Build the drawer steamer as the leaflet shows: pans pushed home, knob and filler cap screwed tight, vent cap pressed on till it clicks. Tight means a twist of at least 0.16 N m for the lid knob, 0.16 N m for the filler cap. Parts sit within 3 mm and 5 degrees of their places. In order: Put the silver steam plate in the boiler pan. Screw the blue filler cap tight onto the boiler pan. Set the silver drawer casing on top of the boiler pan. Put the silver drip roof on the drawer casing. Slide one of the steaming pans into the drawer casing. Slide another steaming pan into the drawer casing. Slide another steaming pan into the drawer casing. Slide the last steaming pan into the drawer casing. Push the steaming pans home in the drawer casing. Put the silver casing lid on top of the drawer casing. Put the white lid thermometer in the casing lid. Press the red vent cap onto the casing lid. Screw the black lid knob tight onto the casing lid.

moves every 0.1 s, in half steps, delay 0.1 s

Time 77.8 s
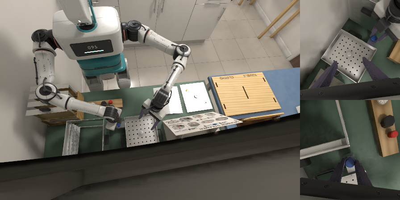C567 R461743305501600501530499595035e389660321 L508716302477594474424500566090e554654388

hold
R500500500500498500500
hold
hold
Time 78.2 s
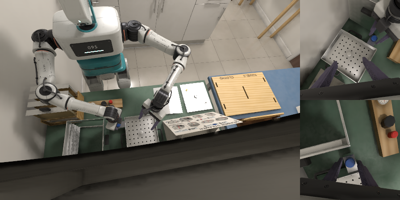C567 R461743305501600501529499596054e389660321 L508716302477594474424500566090e554654388

hold
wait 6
R500490500
R500480500
R499464498
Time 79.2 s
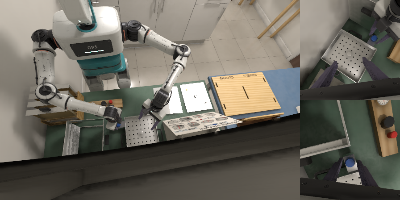C567 R461740305501600501529499596054e389659321 L508716302477594474424500566090e554654388

R499450498500498500503
R499438498500494500500
R498434500500488500495
R497440497498476501500
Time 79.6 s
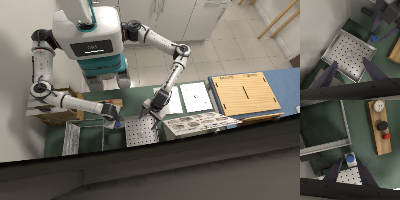C567 R461728305501600501524499597057e387652320 L508716302477594474424500566090e554654388

R495450495496468501489
R494458492496466501500
R492458492498464501496
R493456494498464501500
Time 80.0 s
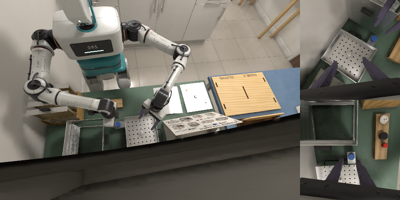C567 R459718303501600498498502600042e386646320 L508716302477594474424500566090e554654388

R495456495496466501497
R493458494496466501500
R489460493496464501500
R480472489498464501500
